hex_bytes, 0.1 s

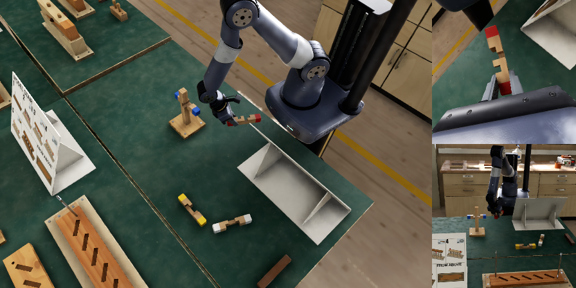R 73 1034 819, 49 87 8, 17 0 -99, 25. Base. Camera 1902, 0 83 56, 100 0 0

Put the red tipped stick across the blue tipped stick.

8107AB7B07877FD8D0FD1800800800
